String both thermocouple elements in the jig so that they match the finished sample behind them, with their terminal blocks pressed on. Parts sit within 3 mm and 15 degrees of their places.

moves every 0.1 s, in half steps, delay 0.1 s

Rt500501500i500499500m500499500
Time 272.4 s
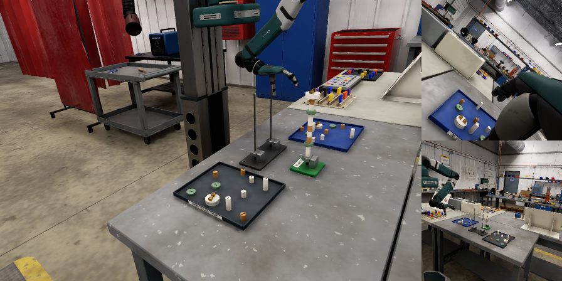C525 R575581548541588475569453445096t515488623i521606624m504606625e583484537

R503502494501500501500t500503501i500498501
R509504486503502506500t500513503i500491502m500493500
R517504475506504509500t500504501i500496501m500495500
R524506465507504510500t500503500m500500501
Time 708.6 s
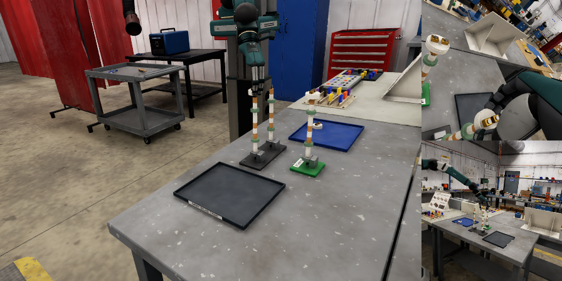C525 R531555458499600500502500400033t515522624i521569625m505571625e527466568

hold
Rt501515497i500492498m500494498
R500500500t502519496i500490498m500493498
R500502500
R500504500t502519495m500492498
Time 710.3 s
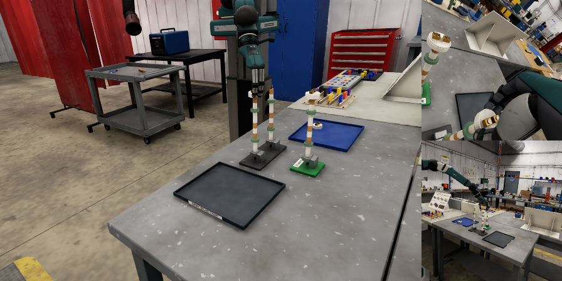C525 R531557458499600499502499400031t515523624i521568625m504570625e527467568

Rt502527492i499485496m501490497
hold
hold
R497502500
R497498500
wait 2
Rt500523493i500487496m500492497
Rt500517496i500491498m500493498
R497498500t499513497i500494498m500495498
R500496500t499511498i499496499m500496499
Rt499509498i499496499
Rt499507498i499497499m501496499
R497494500t499506499m501497499
Rt499506499i500498499
Rt499505499i500498500
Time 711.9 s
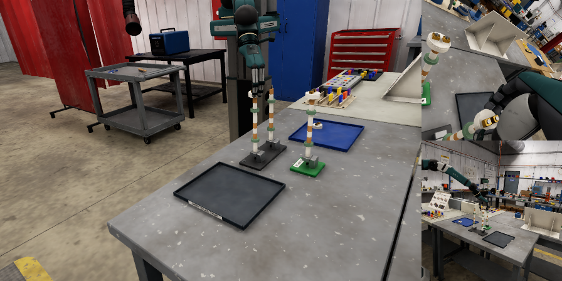C525 R531556458499600500502500400033t515521624i521569625m505571625e526467568

R499494501
Ri500498500m500498499
Rt499505499
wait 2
Rt499502500i500499500m500499500
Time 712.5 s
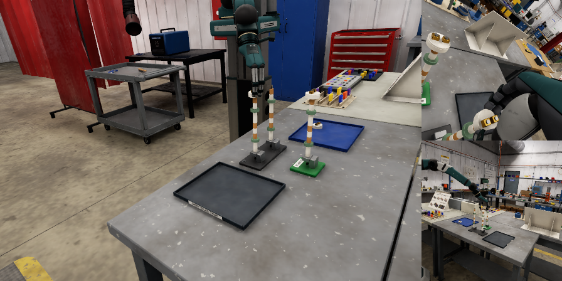C525 R531556458499600500502500400034t515521624i521569626m505571625e526467568

Rt500499500i499500500m500500501
Rt500498500i500502500m500502500
Rt500496500i500504500m500504500
Rt500491500i500513500m500510500
Rt500493500i500511500m500508500
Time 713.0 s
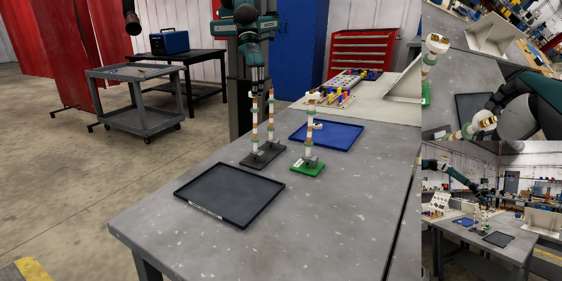C525 R531555458499600500502500400041t515518625i521573626m505574626e526466568

Ri500506500
Rt500499500
R500500500
hold
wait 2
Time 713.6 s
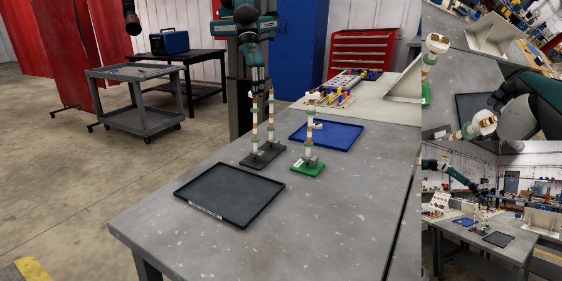C525 R531556458499600500502500400054t515512625i521581626m505581626e526466568

R500486500
R500472500500502500500
R500464500
R499466501501502499500
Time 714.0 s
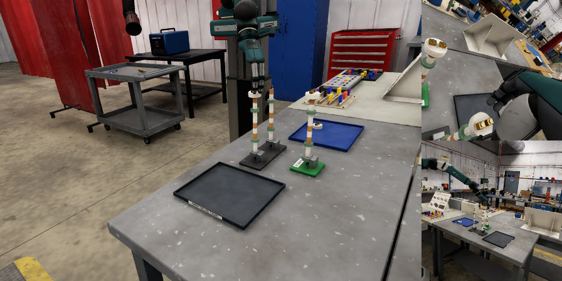C525 R531551458499600500502500400054t515512625i521581626m505581626e526463568

R499480501
hold
R500500500
hold
R501498501
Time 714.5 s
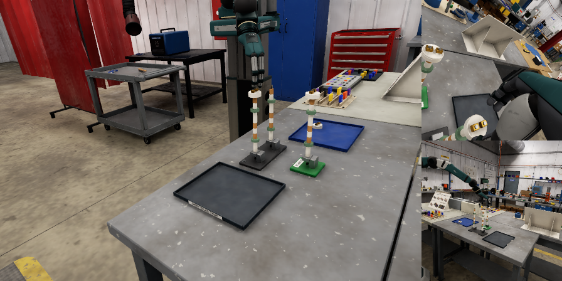C525 R531548458500600500501500400054t515512625i521581626m505581626e526462569

R514496509500498500500
R532494516500496500500
R549492524500492500500
R562490532500490500500
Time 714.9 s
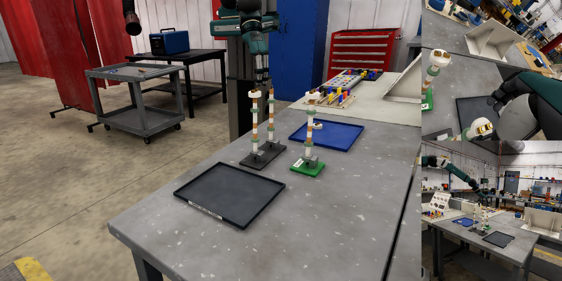C525 R537547461500600500504500400054t515512625i521581626m505581626e529457570

R570488537500488500500
R575492544500488500500
R576496549500488500500
R577498550500488500500
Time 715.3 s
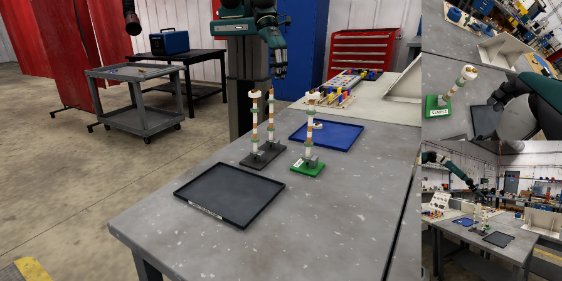C525 R553546470500600499513499401054t515512625i521581626m505581626e536447574

R576502552500488500500
R574508553501488499500
R572512556501488499500
R570514557500486500500
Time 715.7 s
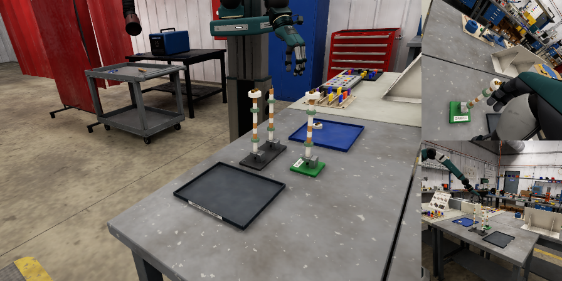C525 R568547482500600499522499403054t515512625i521581626m505581626e543441578

R567522557500486500500
R565528557501488499500
R560536556503488500500
R558542556501488501500
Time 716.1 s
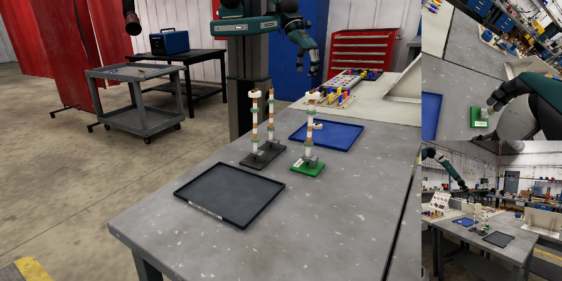C525 R582553494500600500532500405054t515512625i521581626m505581626e549439581

R553550554500488500500
R548556554500490500500
R545558554500490500500
R543560553500490500500
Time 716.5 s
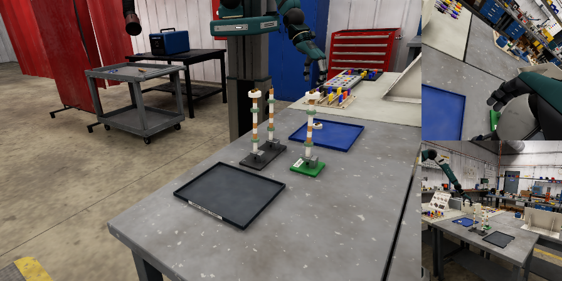C525 R592565505500600500540500408054t515512625i521581626m505581626e556443581

R541562550500490500500
R539566551500490500500
R536566551500490500500
R533566551500492500500
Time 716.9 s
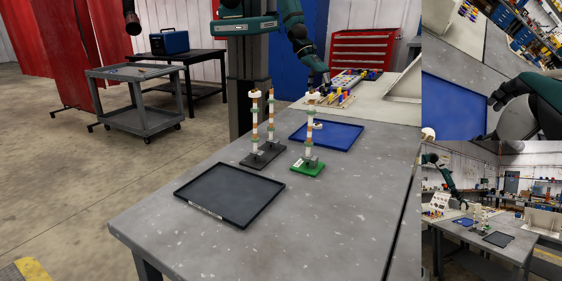C525 R600579516500600500547500412054t515512625i521581626m505581626e563451581

R529570547500492500500
R524574538500494500500
R515570524500496500500
R507562510
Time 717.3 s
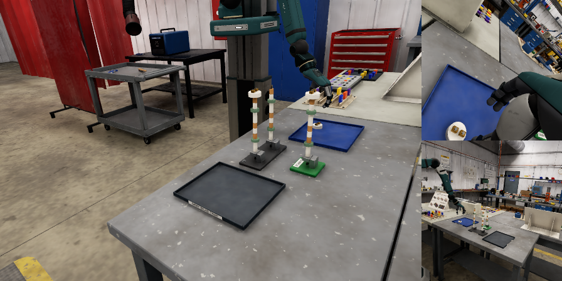C525 R605594524500600500551500414054t515512625i521581626m505581626e568462580

R503546503
R501530501499500499500
R501516501
hold
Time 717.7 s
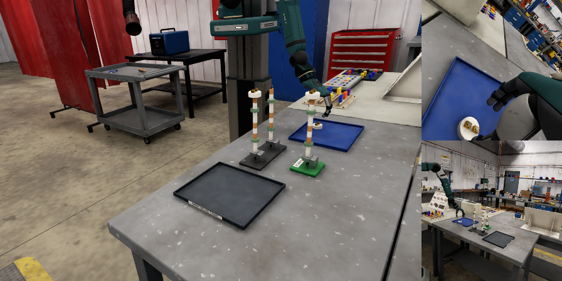C525 R606602524500600500551500414054t515512625i521581626m505581626e569469579

hold
hold
R500504500
R500510500t500502500m500499500
R500518500t500501500i500499500
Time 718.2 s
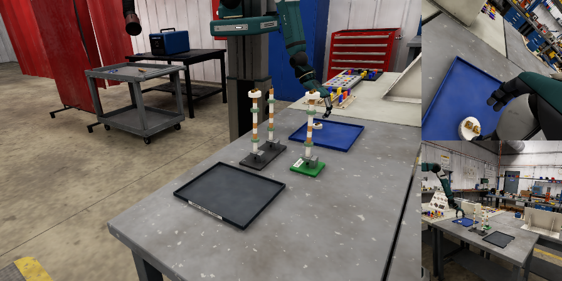C525 R606603524500600500551500414054t515512625i521581626m505581626e569470579

R500522500
R500524500t500505499i500497499m500498499
R500526500t500500499i500500499m500499500
R499526499t500504500i500497500m500498500
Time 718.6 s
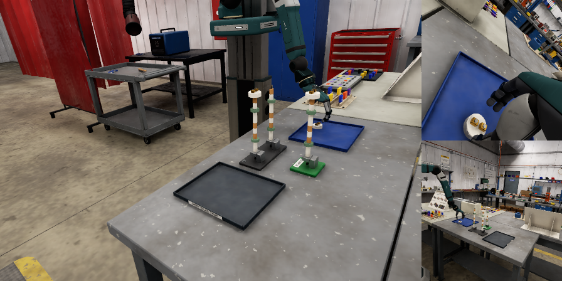C525 R606608524500600500551500414049t515515624i521579625m505579625e569475579

R499528501t500500501i500499500m499500500
R500524500m500499500
R500520500t500499500
R499514499
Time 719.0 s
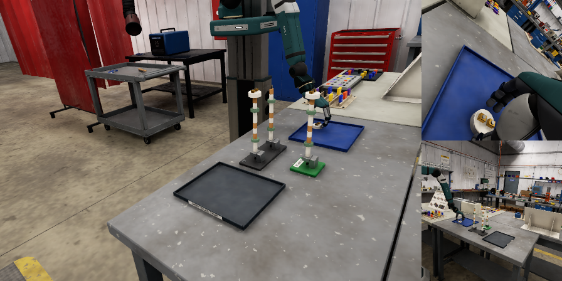C525 R606613524500600500551500414048t515515625i521578625m504578625e569481579

R499510501
hold
R500500500
hold
hold
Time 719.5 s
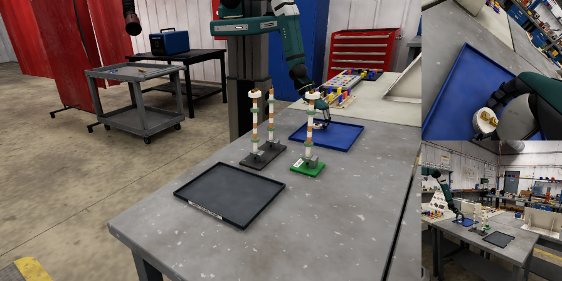C525 R606615524500600500551500414048t515515624i521578625m504578625e569482578

Rt500505500i500495500m500495500
hold
Rt500505500i500495500m500495500
Rt500504500i500495500m500495500
Rt500504500i500496500m500495500
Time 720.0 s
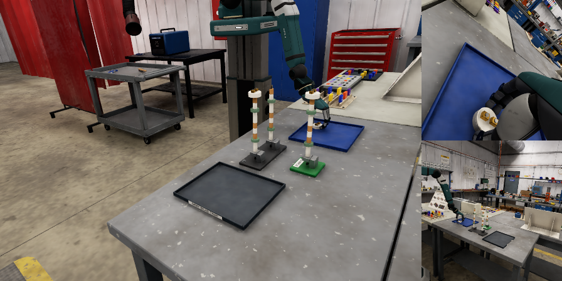C525 R606615524500600500551500414037t515520624i521572625m505572625e569482578

Rt500499500i500501500m500495500
Rt500503499i500499499m500500499
Rt501508498i500496499m500499499
Rt501511498i500494499
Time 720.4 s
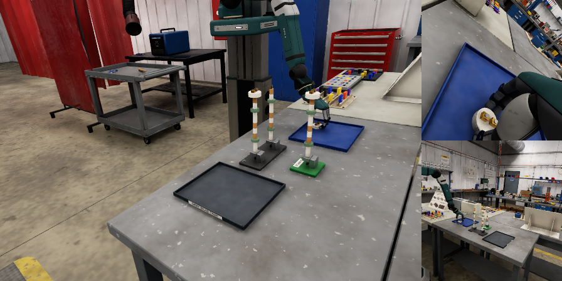C525 R606615524500600500551500414035t515521624i521571625m504571625e569482578

Rm500497499
Rt500507499
Rt500505499i500496499
hold
R500492500t500508499i499495499
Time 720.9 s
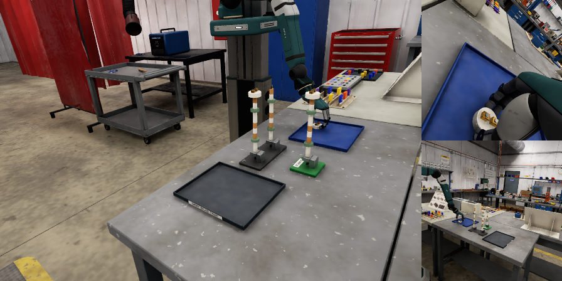C525 R606615524500600500551500414034t515521624i521571625m504571625e569482578

R500480500
R500466500
R499454501
R500442500
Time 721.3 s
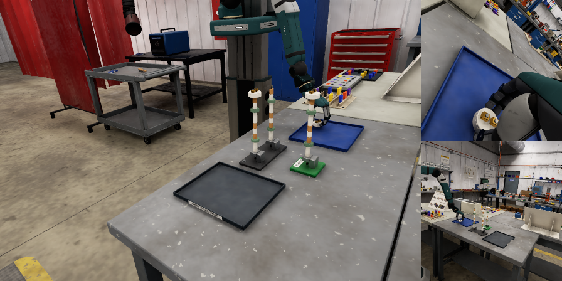C525 R606610524500600499551499414034t515522624i521571625m504571625e569475579

R500436500
R500434500
R500434500t501510498i500494499m500496499
R500432500t501511498i500493499
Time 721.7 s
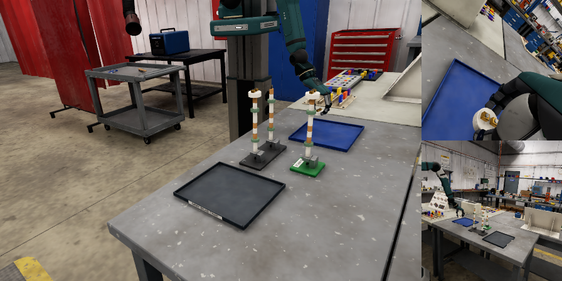C525 R606596524500600499551499414034t515522624i521571625m504571625e568462580

R499432501t501513498i500492499
R499432501
R497432500m500495499
R500432500
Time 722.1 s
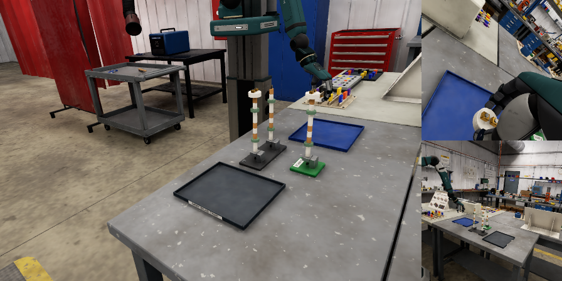C525 R606581524500600499551499414033t515522624i521571625m504571625e566449583

R500432500
R501432501
R501432501
R500432500
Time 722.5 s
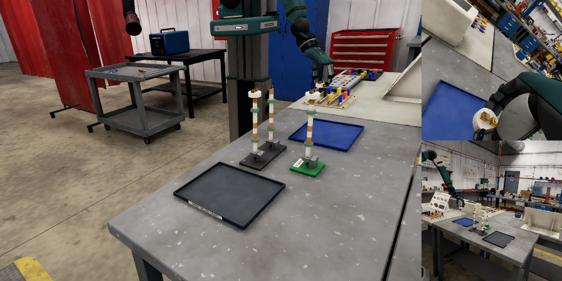C525 R606566524500600499551499414033t515522624i521570625m504571625e563438588

R501432499t500511498i500493499m500496499
R501438499t500509498i500494499
R500446500
R500456500
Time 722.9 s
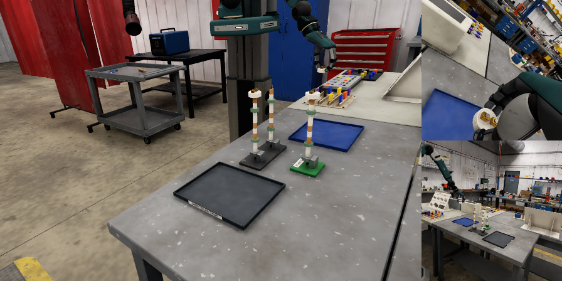C525 R606553524500600499551499414034t515522624i521570626m504571625e560429593

R500470500
R500484500
R500492500
hold
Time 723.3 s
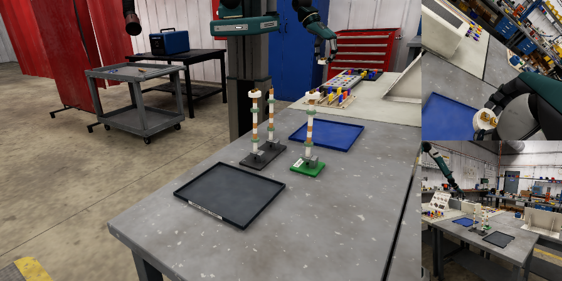C525 R606547524500600499551499414034t515522624i521570626m504571625e559426595

hold
hold
B505500500
B513500500
R497500497 B523500500
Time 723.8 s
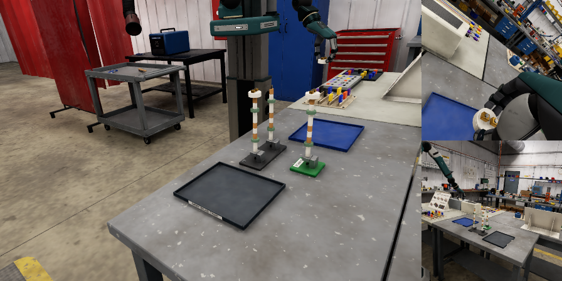C525 R606547523500600499551499414034t515522624i521570626m504571625e558426593

B533500500
B542500500
B549500500
B555500499
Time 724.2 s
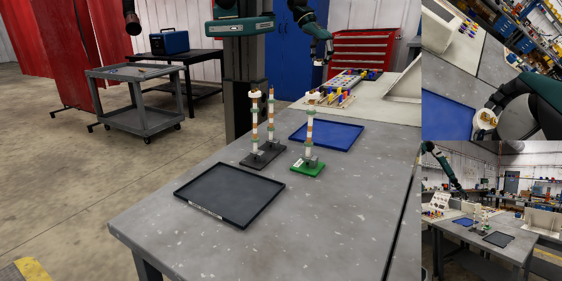C525 R596547511500600499551499414034t515522624i521570626m504571625e547426580

B560500499
B565500499
B568500500
B569500500
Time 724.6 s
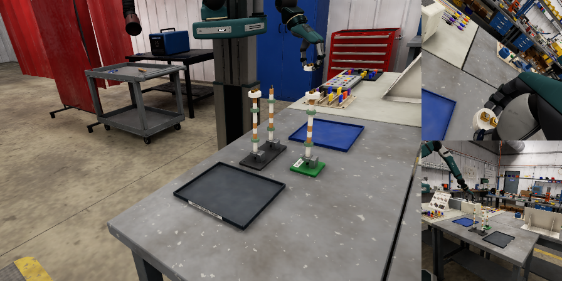C525 R579547489500600499551499414034t515522624i521570626m504571625e530426558

B568500500
B566500500
B564500500
B560500499
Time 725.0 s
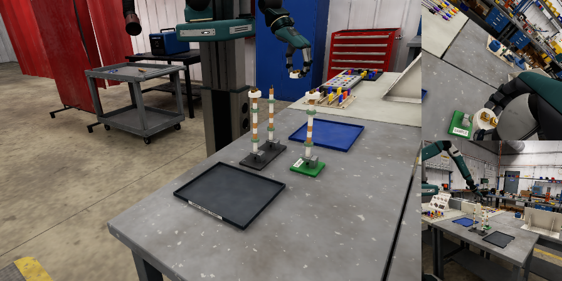C525 R561547466500600500551500414034t515522624i521570626m504571625e513426535

B554500499
B547500500
B540500500
B531500500
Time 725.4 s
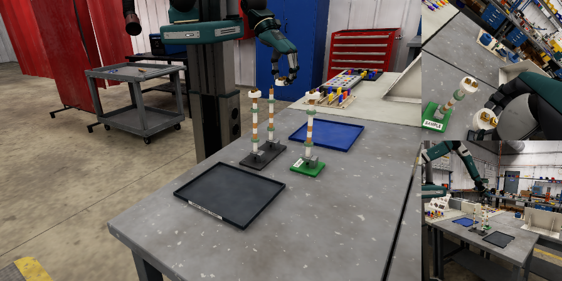C525 R547547448500600500551500414034t515522624i521570626m504571625e500426518

B522500500
B512500500
hold
hold
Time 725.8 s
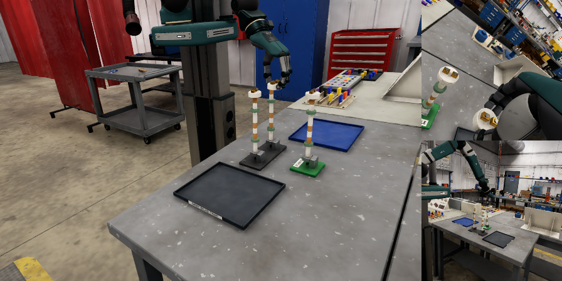C525 R542547441500600500551500414034t515522624i521570626m504571625e496426513

hold
hold
hold
Rt501509498i499494498m501497499
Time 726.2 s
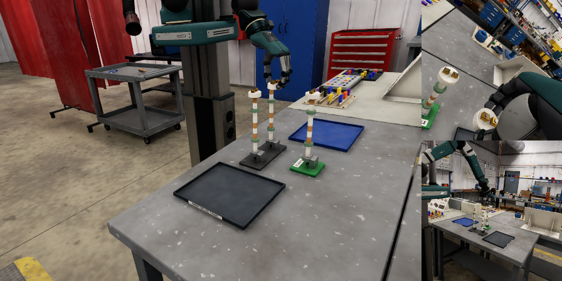C525 R542547442500600500551500414034t515522624i521570626m504571625e496426513

hold
hold
hold
R501500516500498500500
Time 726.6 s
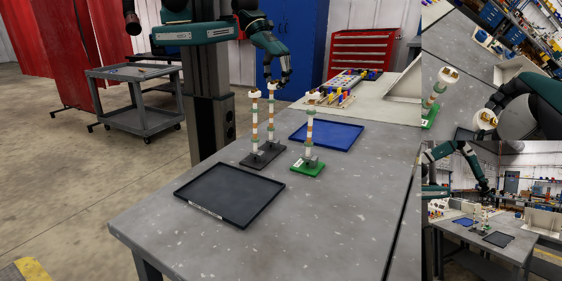C525 R542547442500600500551500414034t515522624i521570625m505571625e496426513

R504500535500496500500
R507500555500494500500
R508502571500492500500
R509502581501492499500
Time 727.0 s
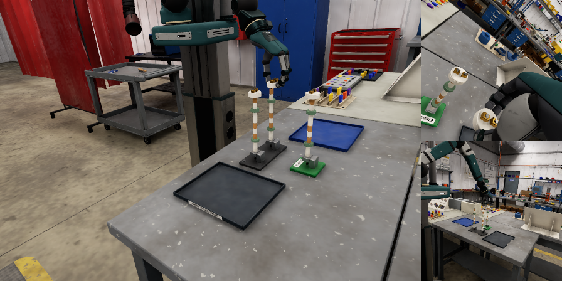C525 R544547450500600499554499416034t515522624i521570625m505571625e497423517

R512500586501490499500
R513500591501488499500
R513502588501488499500
R513504576501488499500
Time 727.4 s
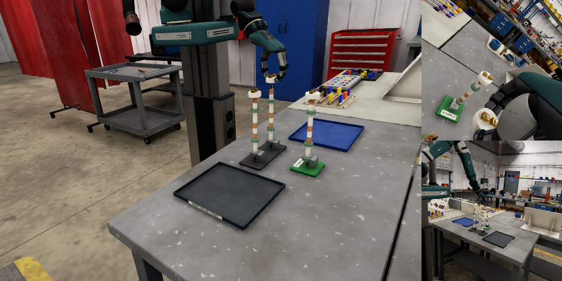C525 R546547469501600500560499420034t515522624i521570625m505571625e499418525

R512506564501490499500
R508512540
R504518518
R503514506
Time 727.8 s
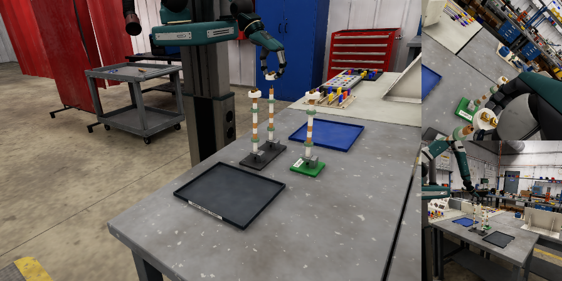C525 R547549480502600500565499424034t515522624i521570625m505571625e501417527

R501504501500498500500
hold
hold
R500504500
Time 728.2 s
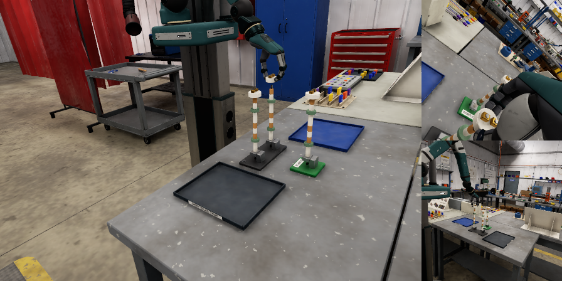C525 R548551481502600500565499424034t515522624i521570625m505571625e501418527

R501510499
R500510500
R500508500497498500500
R499506501
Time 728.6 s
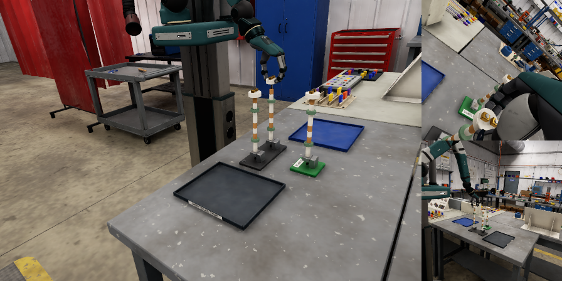C525 R548552480502600500565499424034t515522624i521570625m505571625e502419525

R500502500500500500500
hold
Rt502509499
R497500500
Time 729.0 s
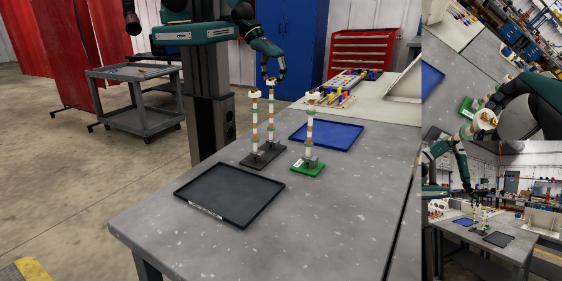C525 R548553480502600499566498425034t515522624i521570625m505571625e503420525

hold
R497502500
hold
hold
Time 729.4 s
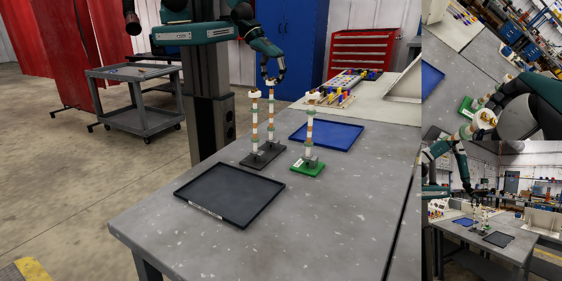C525 R548553480502600499566498425034t516521624i521570625m505571625e503420525

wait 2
R500500500
R500502500
hold
R499502499
R499502499
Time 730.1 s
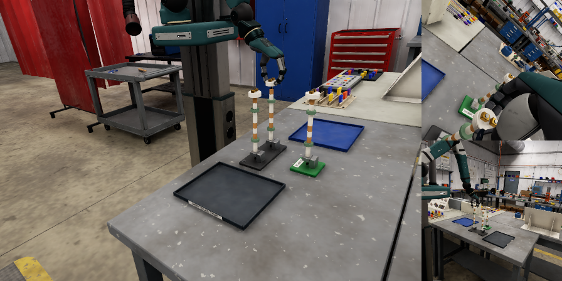C525 R548554480502600499566498425034t516521624i521570625m505571625e503420525

R500502500
R500502500t500509498
R500502500
hold
